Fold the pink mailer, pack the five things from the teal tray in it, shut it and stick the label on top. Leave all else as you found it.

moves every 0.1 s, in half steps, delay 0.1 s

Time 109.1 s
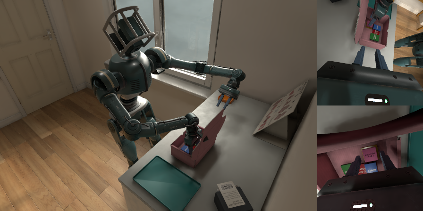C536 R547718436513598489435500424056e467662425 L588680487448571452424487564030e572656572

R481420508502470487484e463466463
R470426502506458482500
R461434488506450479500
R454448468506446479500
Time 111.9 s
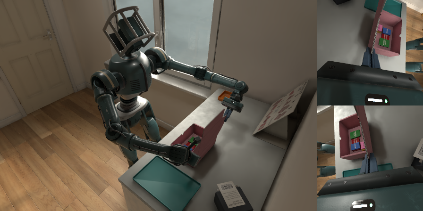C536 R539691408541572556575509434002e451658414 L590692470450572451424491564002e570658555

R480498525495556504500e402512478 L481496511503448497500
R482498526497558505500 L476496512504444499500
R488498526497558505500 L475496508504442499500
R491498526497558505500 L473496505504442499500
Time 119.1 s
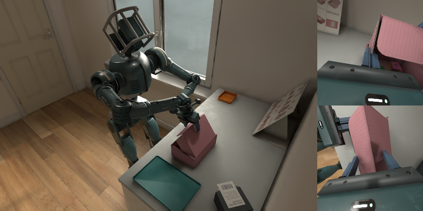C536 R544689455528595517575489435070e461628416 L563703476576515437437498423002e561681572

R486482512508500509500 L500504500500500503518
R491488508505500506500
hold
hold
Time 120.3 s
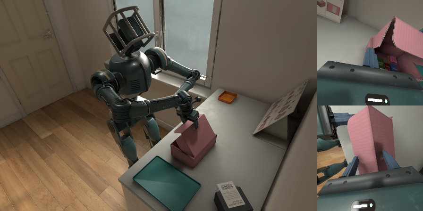C536 R542686457523595521575497434070e461627416 L560704486568529433436481426000e562677583

L516518473496508535500
L506524479497506521500
L502530493
L499530498
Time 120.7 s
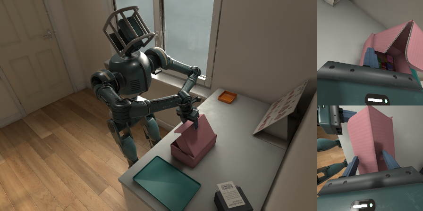C536 R542686457523595521575497434070e461627416 L563709482558540429438465430000e564672587

L500526500
L498526501
hold
hold
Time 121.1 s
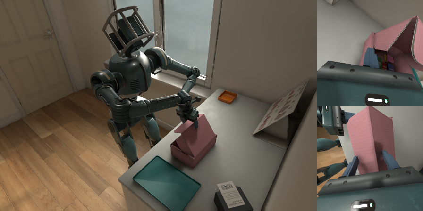C536 R542686457523595521575496434070e461627416 L563710482559537428437465431000e563674587

R506514492497502497503
R511526485495502494495
R513532481494502492500
R513532484491500489494
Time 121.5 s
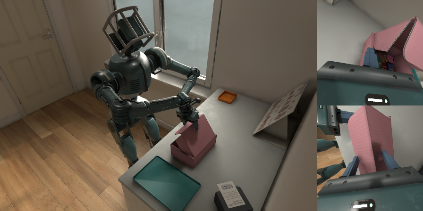C536 R543689456526595518574493433065e461628416 L563710482559536428437464431000e563674587

R509532489487500488500
R505530493483500483497
R500532500482500479500
R497534503479500476500
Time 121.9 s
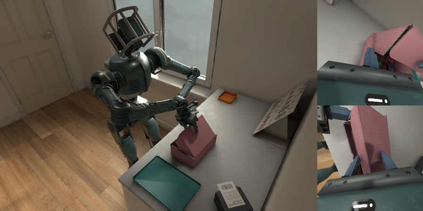C536 R544695455536593509572478435060e460629415 L563710482559536428437464431000e563674587

R494534505478500474500e496500498
R492536506477500473500
R492534506478500474500
R492530509483500480508
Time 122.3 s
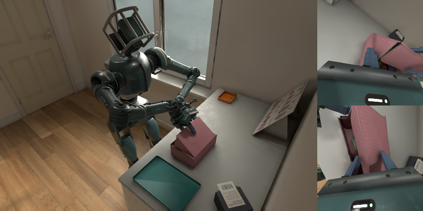C536 R542701456553584494566454440060e459630414 L563710482559536428437464431000e563675587

R488522510504500505500
R488514510525500529513
R483506511535500541500
R485502513535500541500
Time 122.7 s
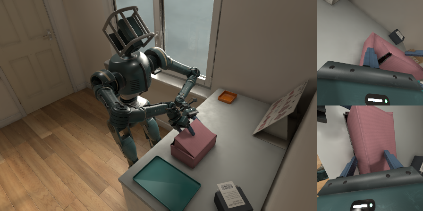C536 R539705458547588499569463438080e459633414 L563710482559536428437464431000e563674587

R486508515529500533500
R489516512519500523500
R494522508e508512503
R495526507504500505500e504508502
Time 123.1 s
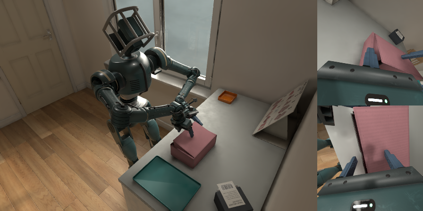C536 R537706461529595515573488433080e460633415 L563710482559536428437464431000e563674587

R497528505e504512502
R497528505e504514502
R500522503e504512502
R498520501e500508500
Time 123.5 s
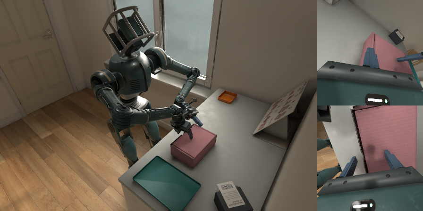C536 R536711461529595515574489433080e461635415 L563710482559536428437464431000e563674587

R500512500
hold
hold
L501498502e509484495
L501474502510502502500
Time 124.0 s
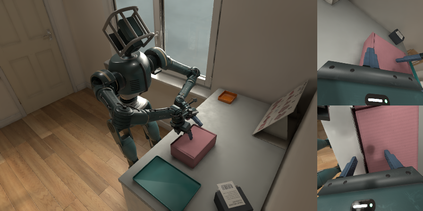C536 R536712461529594515573488433080e461635415 L563710482559536428437464431000e563675587

L501468489519520497500
R500506500 L502480477530540492500
R500484500 L501490473536552490500
R505458493500500500460 L501494473536554490500
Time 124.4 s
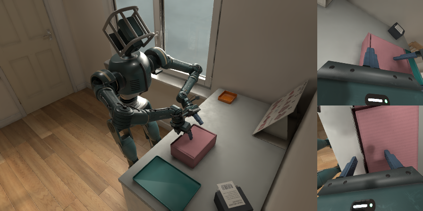C536 R536712461529595515573488433080e461635415 L563706480549546426427475437000e567666587

R520438459484504490460 L500492476536552490500
R536438422469510482460 L499492477535552489500e526416472
R546444400461514476464 L499494477535554491500
R547452394459514474500e495462504 L503494479536552490500
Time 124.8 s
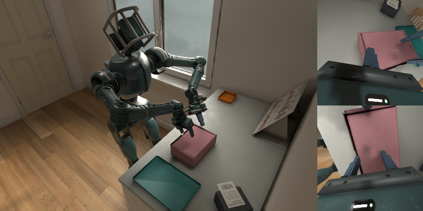C536 R540701453535594503570476433057e459628415 L563704474524563426406495466000e572651584

R544466391458512475500e498472504 L503492479535550489500
R544480389458512475500 L504492480535552489500e504428436
R541502388458512475500 L506494482536552490500
R540518390457512474500 L504494483536552490500
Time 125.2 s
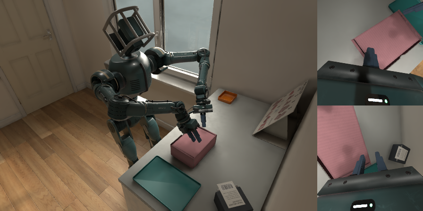C536 R549693430550582472557445439030e458623415 L564703470503580440400506504000e575633572

R537530392458512473500 L501494483536552490500
R537536395458512473500 L501492483536552490500
R536542401459512474500 L503492485536552490500
R539544407461512476500e535572523 L505492485533552490500
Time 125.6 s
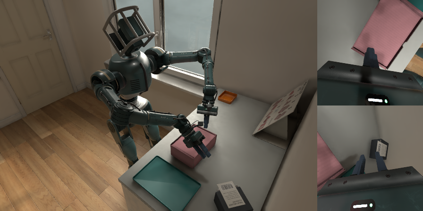C536 R558699404560556442537417458030e463636417 L565701466489594468412506547000e573628553

R540542421474508485500e533560527 L505492485525538492500
R537536439e529544525 L505494488515522495500
R521520466499500498500 L505496493506510498500
hold
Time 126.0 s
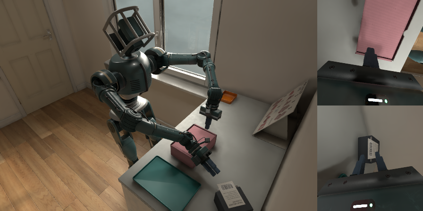C536 R565706389561541432527409470030e468645421 L566699463488598486425500567000e570628544

R501504502
hold
hold
hold
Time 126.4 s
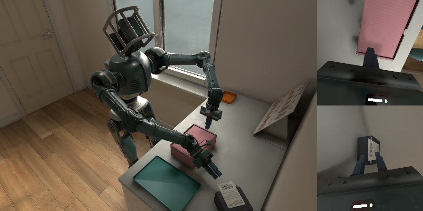C536 R566707387561541432527409470030e469646421 L566699463488598487427500568000e570628543

hold
R520512486500504500500
R536522472500508500500
R535522473
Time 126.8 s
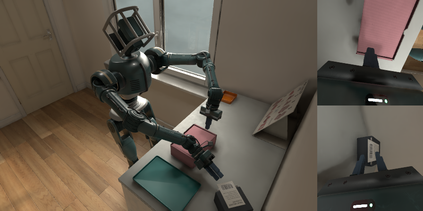C536 R569709385560541431526409469030e471647423 L566699463488598487426500568000e570628543

R523514478500502500470
R511508485
R508504494
R503500497
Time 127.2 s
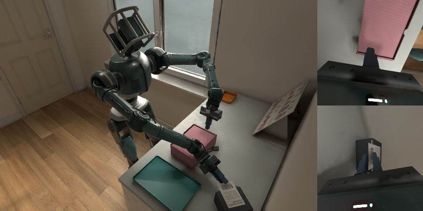C536 R573711381558541430526409469011e476653429 L566699463488598487426500568000e570628543

R502496499
R501500502
R501508504
hold
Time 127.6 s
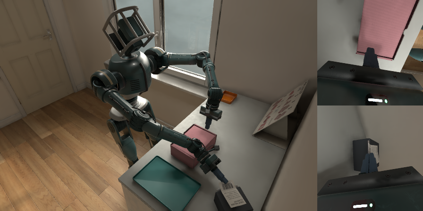C536 R573709380558539429525408470000e476652429 L566699463488598487426500568000e570628543

hold
R499500508
R497486515501498502500
R496464527492498494500e493472485
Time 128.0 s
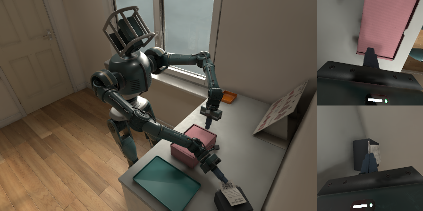C536 R573709381558540429525408469000e476652428 L566699463488598487426500568000e570628543

R496444538480500483500e492474488
R503434550471500475500e502488499
R507432557469498473500e507492505
R492438567482486482500e486470483
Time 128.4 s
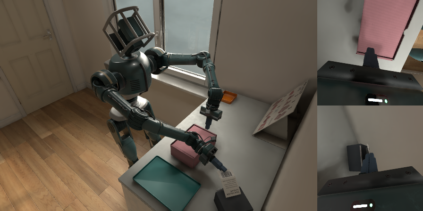C536 R573697390563520425513402485000e475647426 L566699463488598487426500568000e570628543

R467448575494472492500e455450457 L500500500
R450464580499468498500e437464448
R448480587500466500500e434484454
R449496591500466500500e443494464
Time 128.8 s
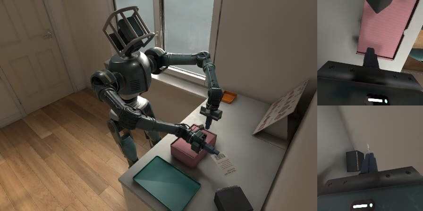C536 R565687409579513439510401492000e464640417 L566699463488598487426500568000e570628543

R449502594500466500500e453490472
R446510594501466502500
R447514592501466502500e452518478
R447518592500464500500e456526482
